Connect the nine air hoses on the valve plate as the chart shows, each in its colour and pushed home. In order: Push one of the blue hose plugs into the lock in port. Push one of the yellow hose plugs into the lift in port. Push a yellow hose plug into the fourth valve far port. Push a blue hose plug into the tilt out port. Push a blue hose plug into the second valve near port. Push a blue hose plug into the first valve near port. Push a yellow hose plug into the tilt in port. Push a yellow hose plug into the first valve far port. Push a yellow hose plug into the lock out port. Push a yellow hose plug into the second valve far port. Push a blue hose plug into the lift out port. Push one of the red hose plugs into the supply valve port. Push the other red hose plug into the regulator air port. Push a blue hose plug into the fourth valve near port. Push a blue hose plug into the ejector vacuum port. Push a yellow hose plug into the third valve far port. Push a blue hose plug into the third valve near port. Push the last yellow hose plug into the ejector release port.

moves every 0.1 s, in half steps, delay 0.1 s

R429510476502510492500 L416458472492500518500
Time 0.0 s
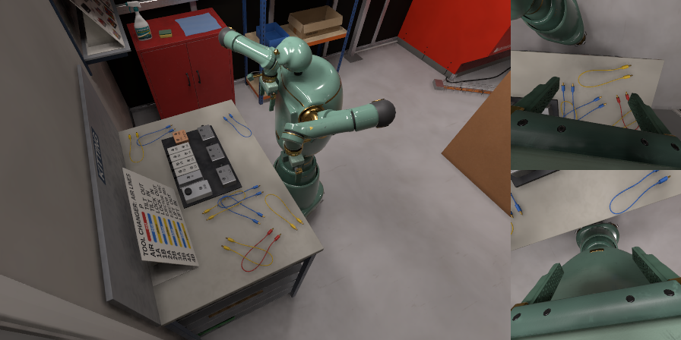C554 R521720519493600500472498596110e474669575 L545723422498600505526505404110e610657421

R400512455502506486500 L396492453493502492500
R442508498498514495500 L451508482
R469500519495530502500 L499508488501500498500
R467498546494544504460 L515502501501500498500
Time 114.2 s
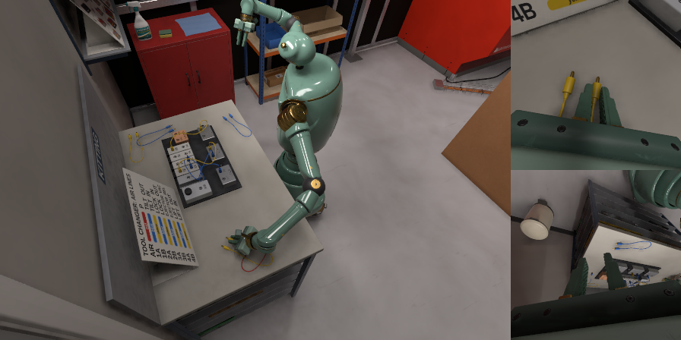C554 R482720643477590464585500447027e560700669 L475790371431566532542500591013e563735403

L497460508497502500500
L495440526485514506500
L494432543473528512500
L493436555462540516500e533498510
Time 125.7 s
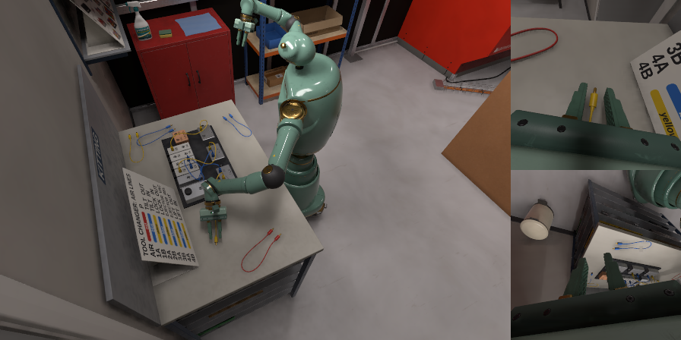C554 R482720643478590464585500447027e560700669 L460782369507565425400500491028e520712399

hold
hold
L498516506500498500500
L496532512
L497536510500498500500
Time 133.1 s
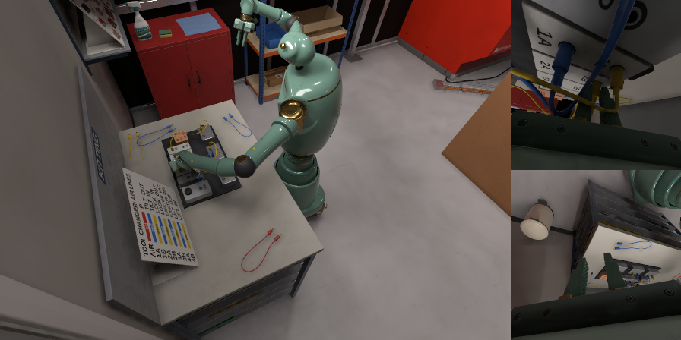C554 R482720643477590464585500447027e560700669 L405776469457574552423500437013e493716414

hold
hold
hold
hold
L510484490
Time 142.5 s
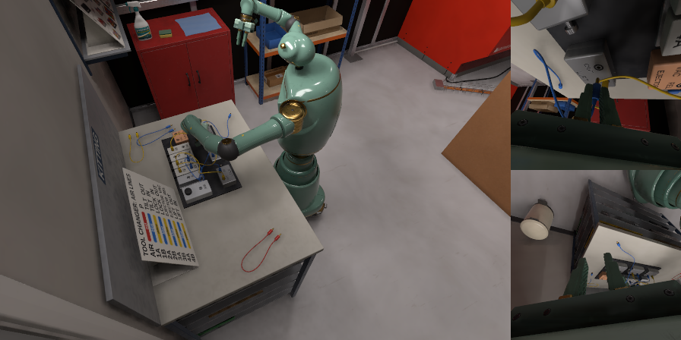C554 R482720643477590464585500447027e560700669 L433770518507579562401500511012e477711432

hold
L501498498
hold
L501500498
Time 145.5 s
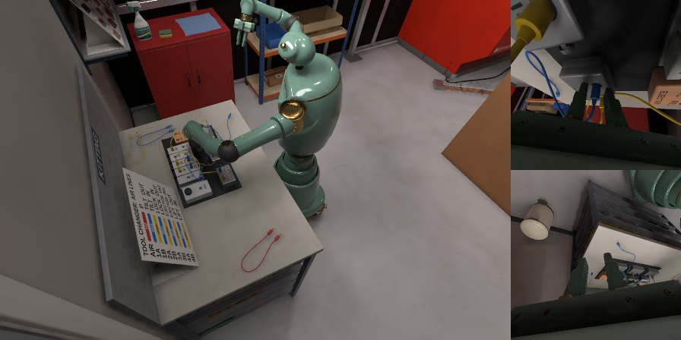C554 R482720643478590464585500447027e560700669 L433777517506578562400500510026e477715433

hold
hold
L500482490
L498462476
L497432462
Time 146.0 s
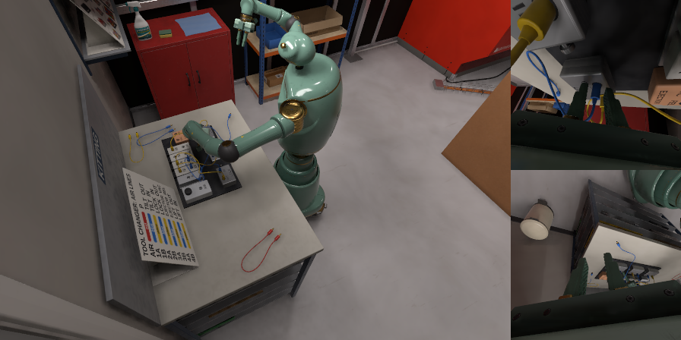C554 R482720643478590464585500447027e560700669 L433776517506578562400500510026e477715432

L497408455497500500500
L500392457484502501500e515436481
L504388460470502502500e507420498
L507392445459502504500e508416503
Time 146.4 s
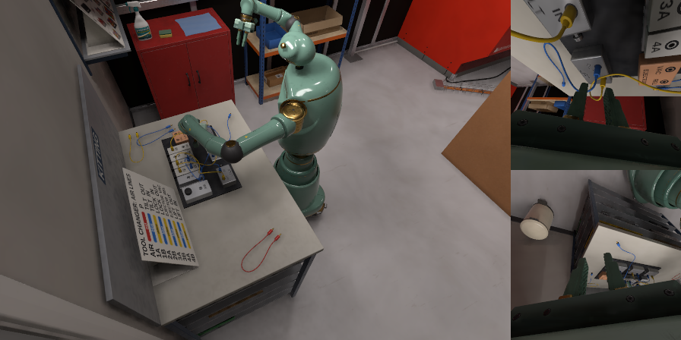C554 R482720643478590464585500447027e560700669 L433756507506582557401500510026e481702427

L511400425451500505500e514418505
L512416400444500504500e516424505
L513428386438500505500e520432503
L514444374437500506500e527438498
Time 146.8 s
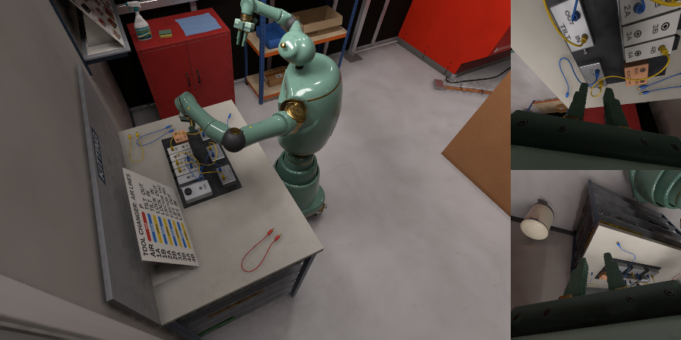C554 R482720643477590464585500447027e560700669 L434739493503595530401500510026e484690427

L515450370437500506500e529446495
L516454365438500505500
L515456367442500503500
L513460379452500503500
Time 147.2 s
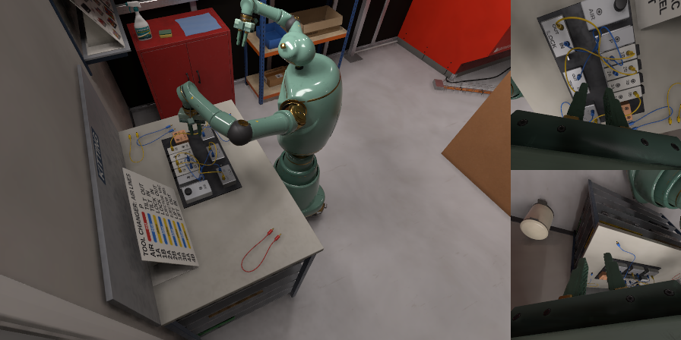C554 R482720643477590464585500447027e560700669 L437728467498599487401499510026e490679425

L512464393463500502500
L510474419479500501500
L507484449490500500500
L504494475
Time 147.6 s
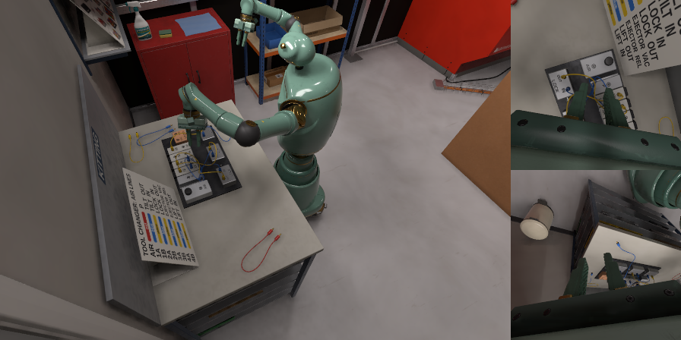C554 R482720643477590464585500447027e560700669 L440721444496593462401500510026e498677419

hold
hold
L501498498
hold
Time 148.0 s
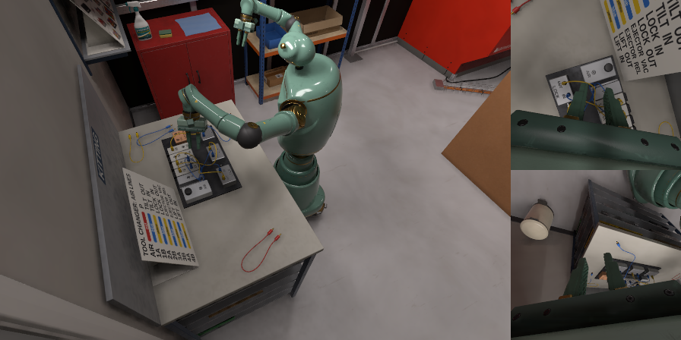C554 R482720643478590464585500447027e560700669 L440721442496592461401500510026e498677419

hold
B500501501
B500502503
B500503506
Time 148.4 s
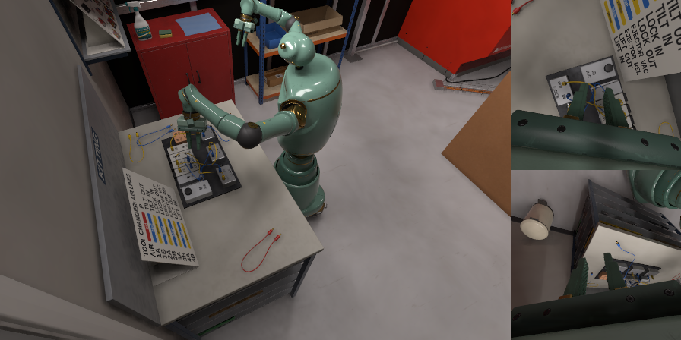C554 R482720643478590464585500447027e560700669 L440720442496592461401500510026e498677418

B500503507
B500504508
B500504510
B500505512
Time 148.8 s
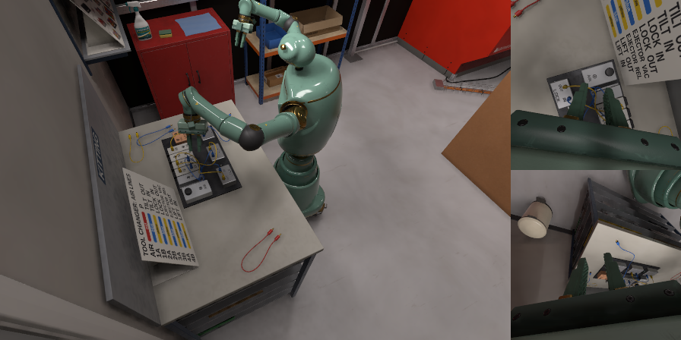C554 R479720639478590463586500449027e557700668 L441720438497592461400500508026e500677416

B500506513
B500507513
B500507514
B500507515
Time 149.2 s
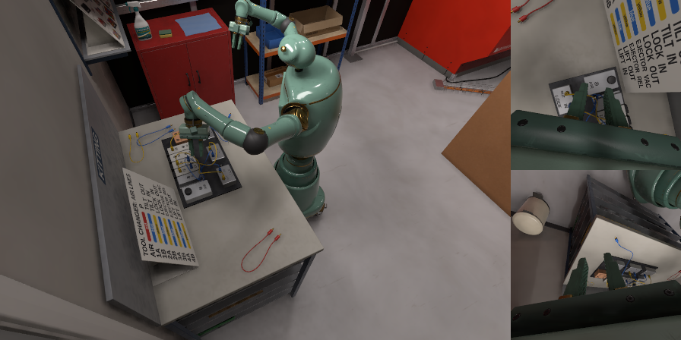C554 R475720634480590462588500452027e552700665 L444720431498592461400500505026e504677411

B501507517
B501508517
L500500500 B500508518
B500508518
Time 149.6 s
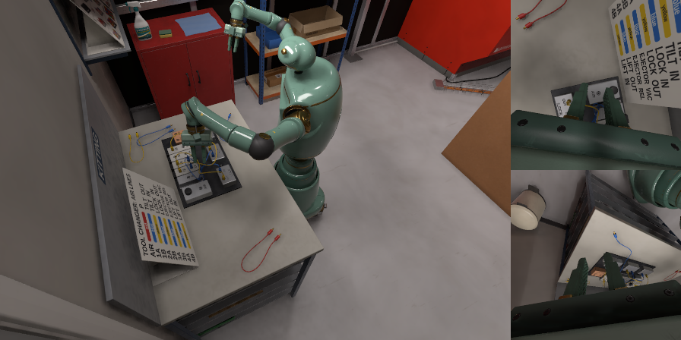C554 R469720625482590461590500457027e543700659 L449720421500592461400500499026e510677403

B500508518
B500509518
B500509519
B500508518
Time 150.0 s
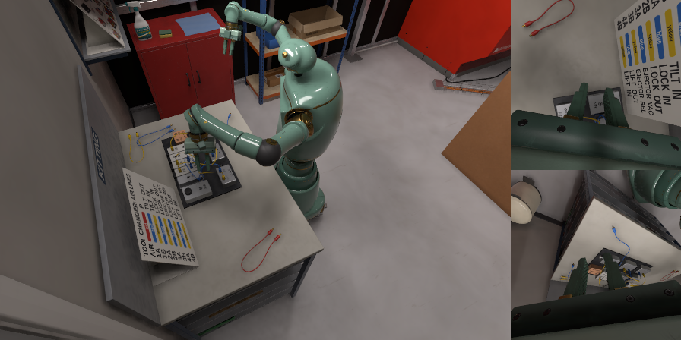C554 R463720616484590460592500462027e535700654 L454720411502592461400500494026e516677396

B500508518
B500508517
B500508517
B500507516
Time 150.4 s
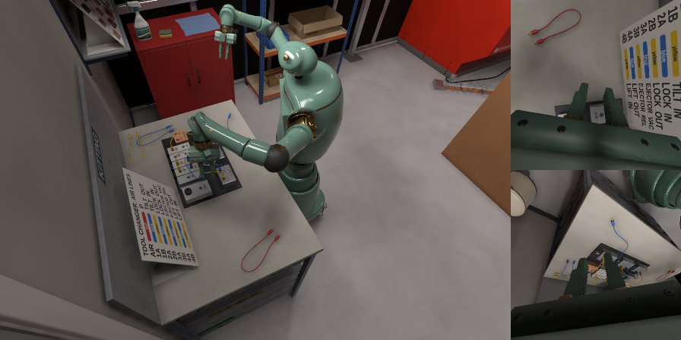C554 R458720607486590460594500467027e528700649 L460720402504592461401500489026e522677390

B500507515
B500507514
B500506513
B501505512
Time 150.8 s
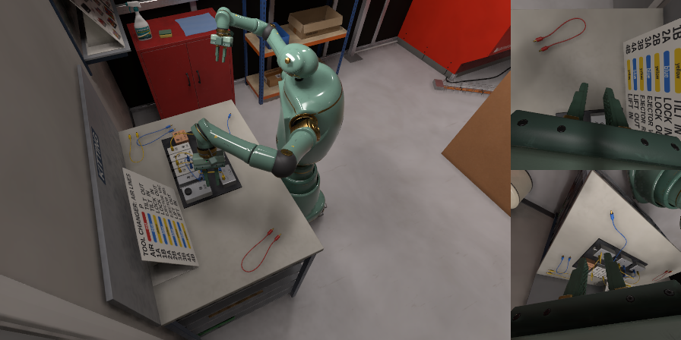C554 R454720598488590459596500471027e522700644 L465720394506592461401500485026e527677386

B501505511
B500505510
B500504508
B500503506
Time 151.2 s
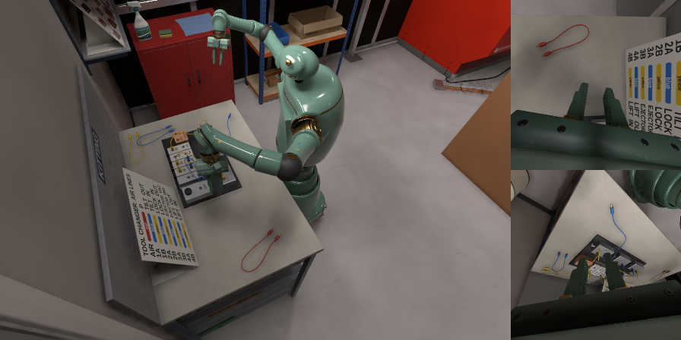C554 R452720593489590459596500473027e519700641 L468721389507592462402500482026e530677383

B500502505
hold
B500500502
hold
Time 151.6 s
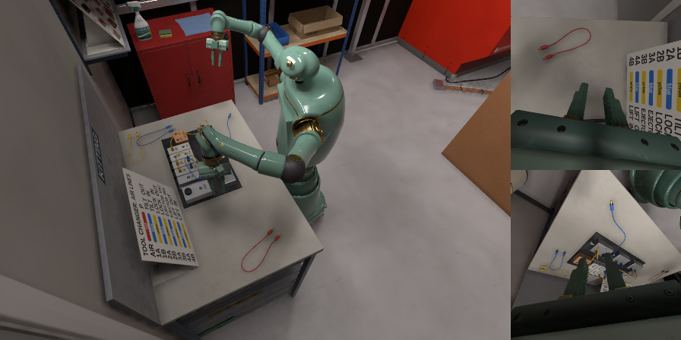C554 R451720591489590459597500475027e517700639 L470720387508592462402500480026e532677381

hold
hold
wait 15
B500501502
B498504510
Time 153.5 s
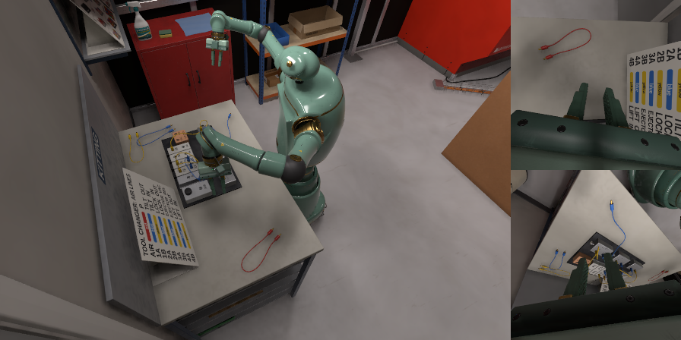C554 R450720590489590459597500475027e517700639 L470720386508592462402500480026e533677381

B495510524
B492516539
B490521552
B488526563
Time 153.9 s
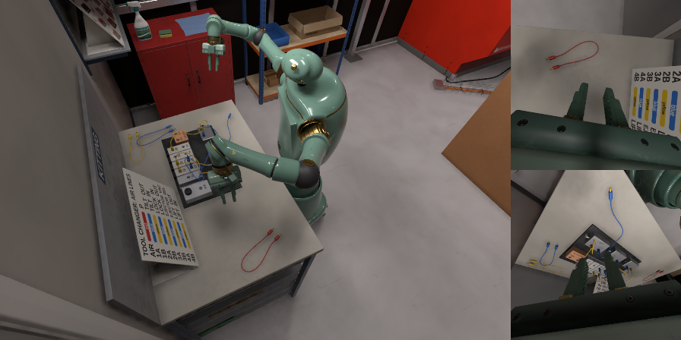C554 R447720576493590458599500483027e511700632 L483720374511592462404500472026e543677376

B486529570
B484530574
B484530575
B485529572
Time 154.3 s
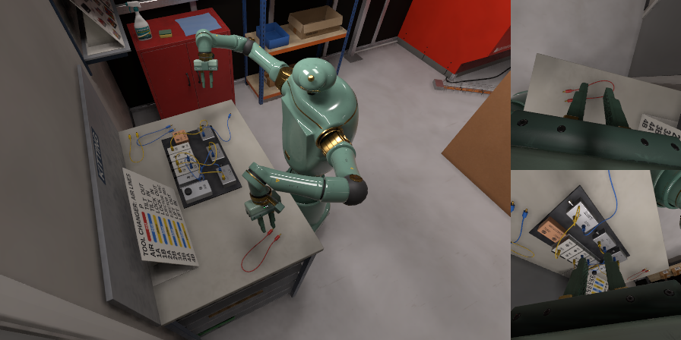C554 R444720537502590457600500504027e496700607 L520721347518592466412500453026e577677362

B487526565
B489523555
B491518542
B494511528
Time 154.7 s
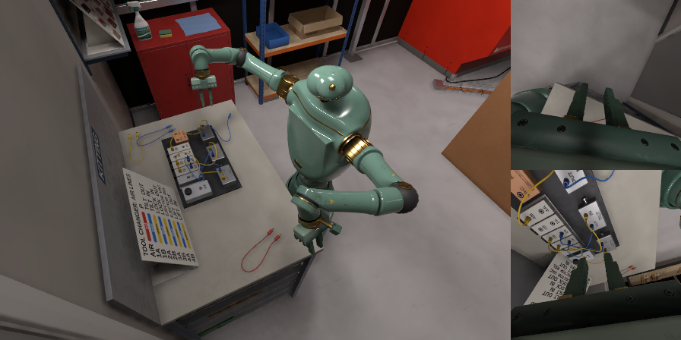C554 R448720502510591459597500522027e485700577 L559721330524592470422500437026e617677355

B498505514
B501504510
B504508519
B507514535
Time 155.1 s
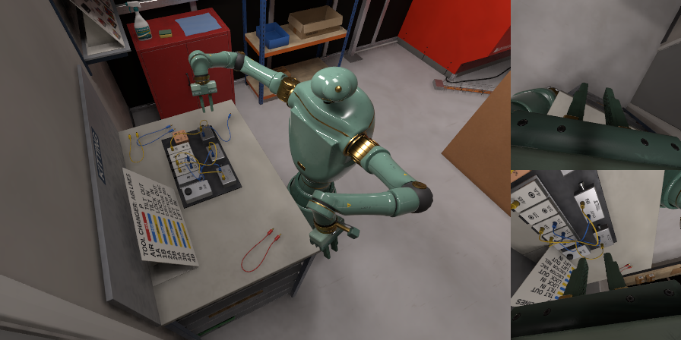C554 R448721494512590459596500527027e482700569 L567720328526592470425500434026e624677354

B510519549
B511523560
B512526569
B513529574
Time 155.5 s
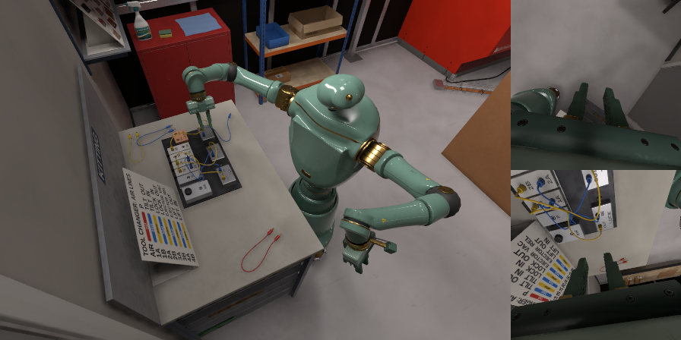C554 R450720464517590461592500540027e474700548 L592721316530592475435500424026e641677351

B513530575
B513529573
B512527569
B510523560
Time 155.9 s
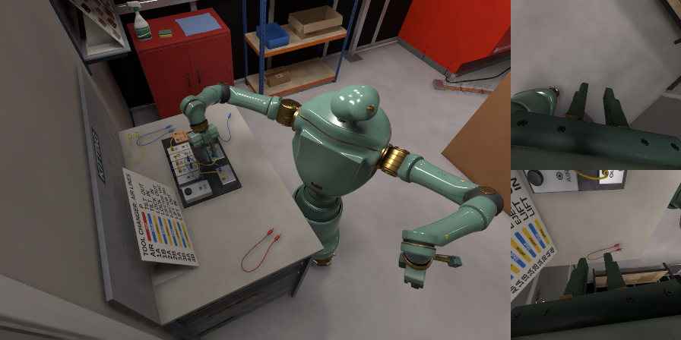C554 R461720421525590466581500559027e466700508 L631721306534592482453500412026e671677351

B509519548
B507513535
B504507520
hold
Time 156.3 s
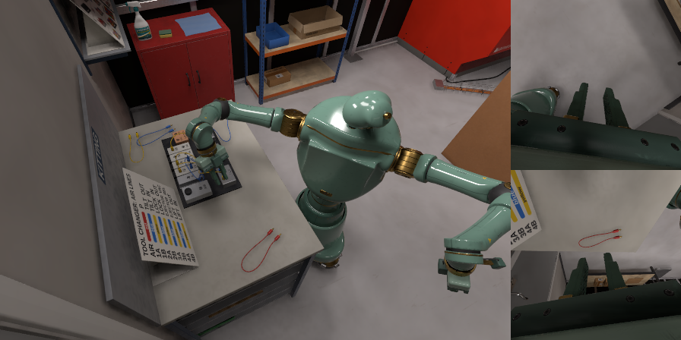C554 R472720397529591469573500569027e466700481 L655721305536592486465500406026e692677355

hold
hold
hold
hold
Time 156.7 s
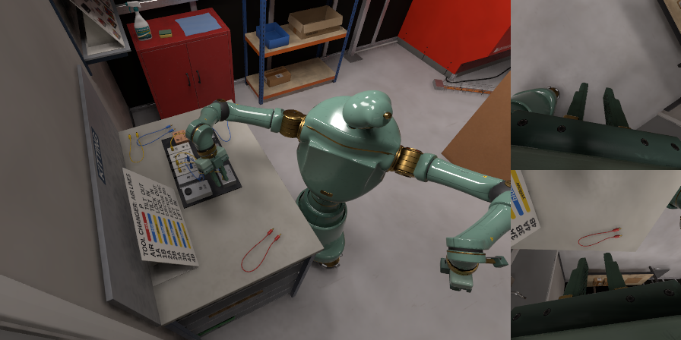C554 R472720396530590469572500569027e466700479 L656720305537592486465500406026e693677356

hold
hold
E495500
E479500
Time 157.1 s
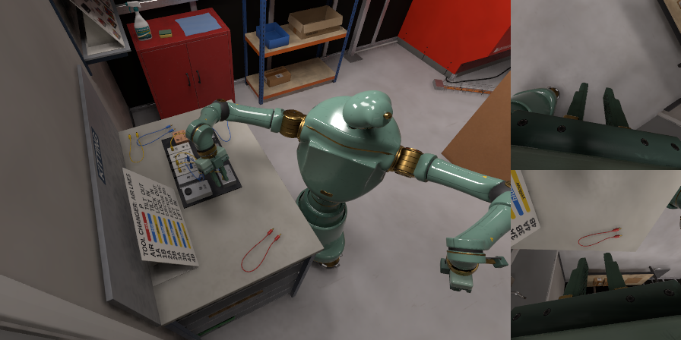C554 R472720396530590469572500569027e466700479 L656720305537592486465500406026e693677355

E453500
E423500
E394500
E369500
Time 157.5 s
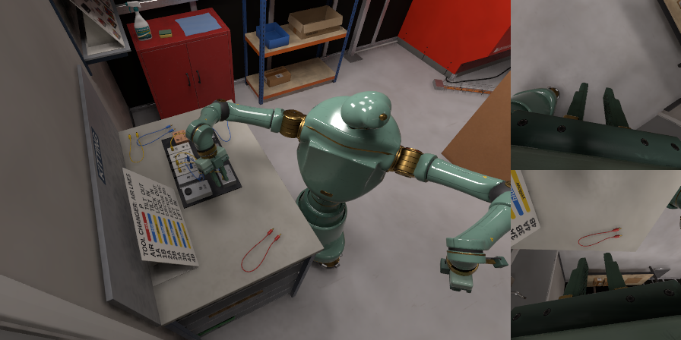C554 R472720396530590469572500569027e466700479 L656720305537592486465500406026e693677355

E350500
E336500
E328500
E328500
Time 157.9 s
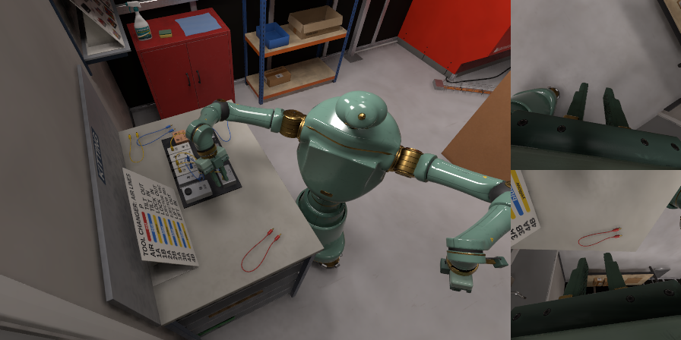C554 R472720396530590469572500569027e466700479 L656720305537592486465500406026e693677355

E335500
E349500
E368500
E393500
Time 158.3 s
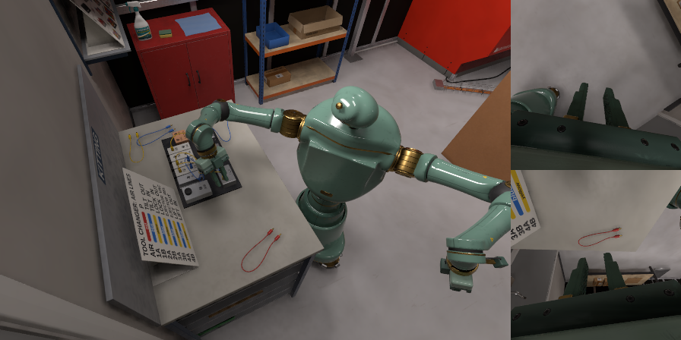C554 R472720396530590469572500569027e466700479 L656720305537592486465500406026e693677355

E423500
E454500
hold
hold
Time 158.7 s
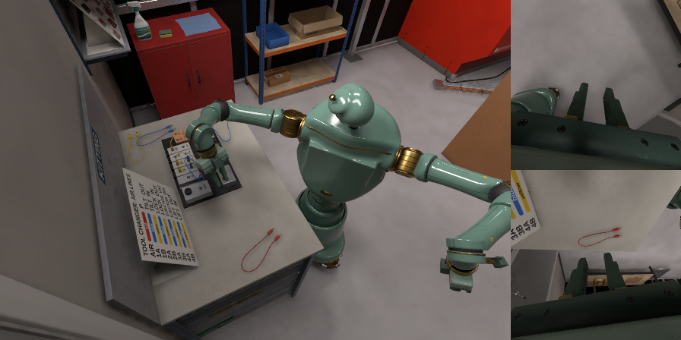C554 R472720396530590469572500569027e466700479 L656720305537592486465500406026e693677355

hold
hold
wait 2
R515512494500498500500
R532528487502494500500
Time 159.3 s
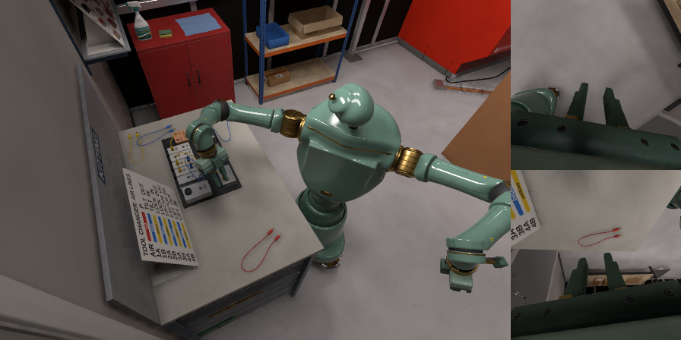C554 R472720396530590469572500569027e466700479 L656720305537592486465500406026e693677355

R553546478504478502500
R566558471508462503505
R572564470508450501500
R570564472508444499497
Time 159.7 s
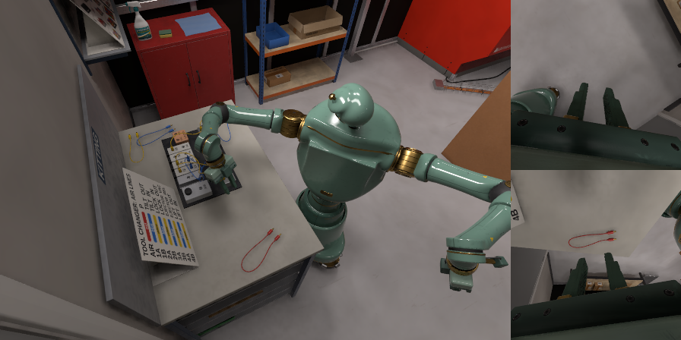C554 R484731391533592479558498582032e465702471 L656720305537592486465500406026e693677355

R567560473508440497500
R565558473507438495500
R565558473507438491500
R563556473505440489500
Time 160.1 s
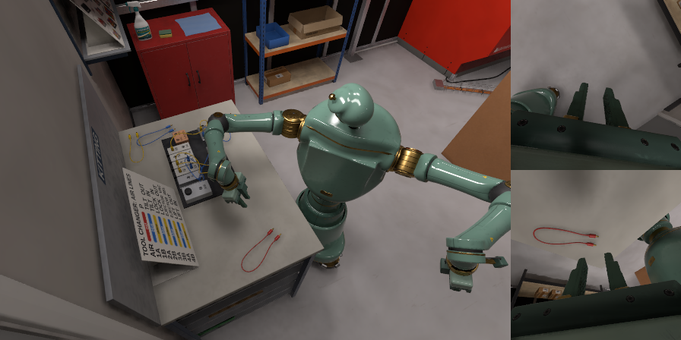C554 R496742386540592498523492597029e465703459 L656720305537592486465500406026e693677355

R561556473504440484500
R561558475504442482500
R561560475502442478500
R561562475503444476500
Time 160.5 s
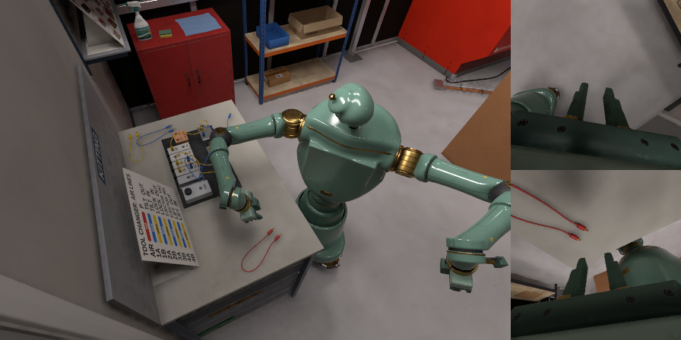C554 R511756380546585524473488596029e471708436 L656720305537592486465500406026e693677355

R561566475503448474500
R559572476501450474500
R551576479499458476500
R540574484500468480500
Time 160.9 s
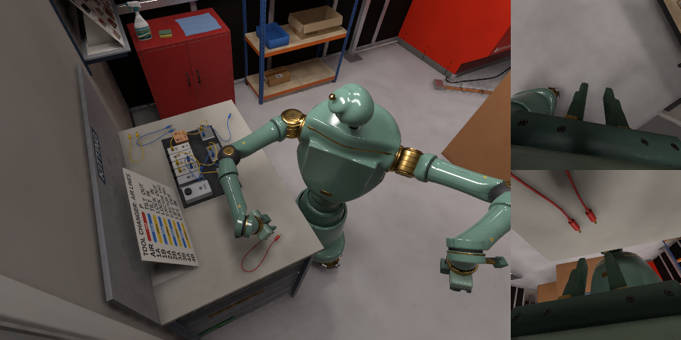C554 R523771375549575544437495578029e482716419 L656720305537592486465500406026e693677355

R523560491499482490500
R513542495498494496500
R504522498
hold
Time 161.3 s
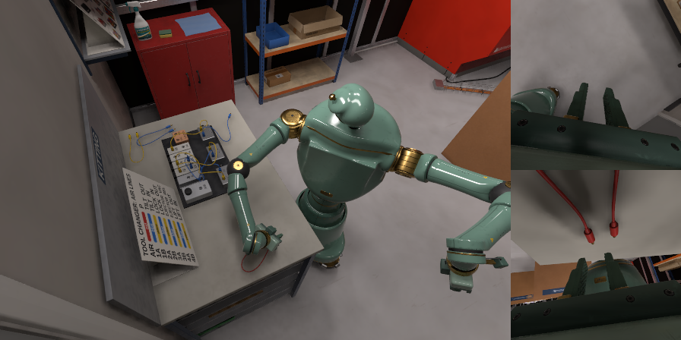C554 R528781373549572550429500570029e487721414 L656721305537592486465500406026e693677355

hold
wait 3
R500498500
hold
hold
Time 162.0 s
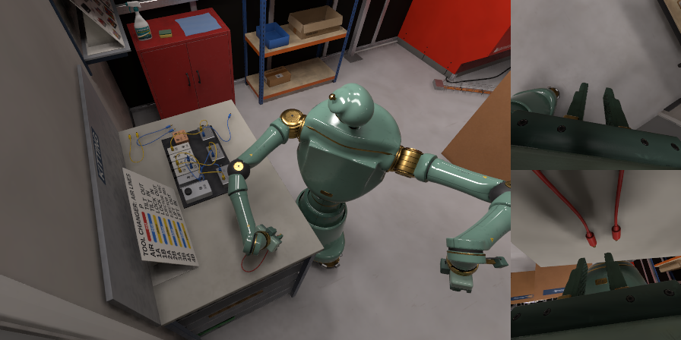C554 R528782373549572549429500571029e487722414 L656720305537592486465500406026e693677355

hold
R498516498507498495500
R496532496513496487500
R498538498
R500534500
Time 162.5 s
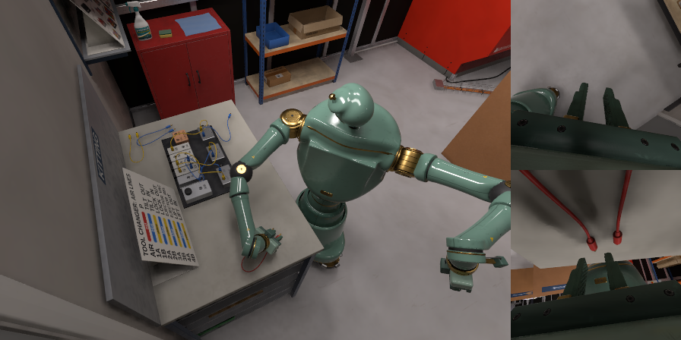C554 R528786372551567553428500570029e491724411 L656720305537592486465500406026e693677355

R500524502
R502514502e507498493
R500508500e505492494
R500502500
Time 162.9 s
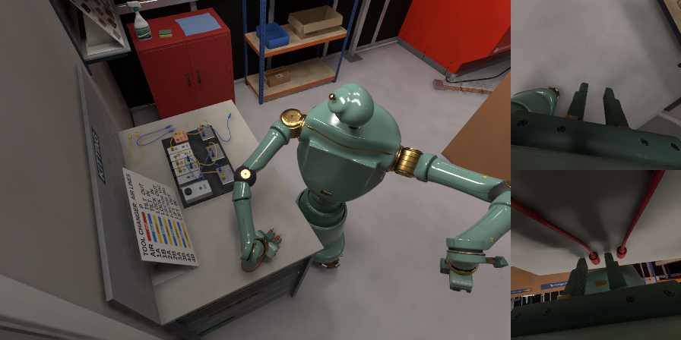C554 R528791372552566555428500569029e494726409 L656720305537592486465500406026e693677355

hold
hold
hold
R500498500500500500472
